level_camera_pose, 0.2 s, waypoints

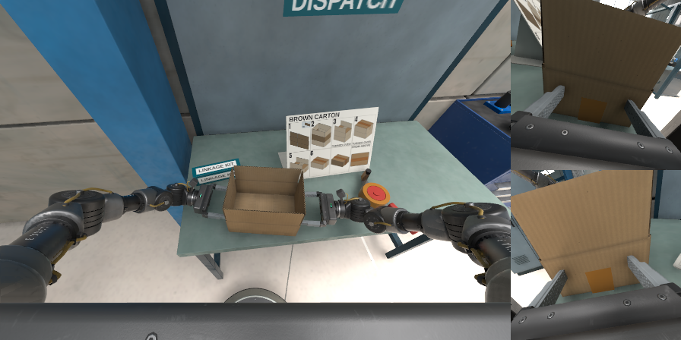R 182 671 344, -99 13 10, 10 -1 99, 110. L -111 672 367, 99 13 -10, -10 -1 -99, 110. Base. Head 0 52. Camera 1589, 0 78 62, 100 0 0
R545668336401513510510499599110 L472668342599513490490499401110 B500500500 E500500

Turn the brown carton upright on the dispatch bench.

R545668336401514508509501600110 L473669342599514491491499400110
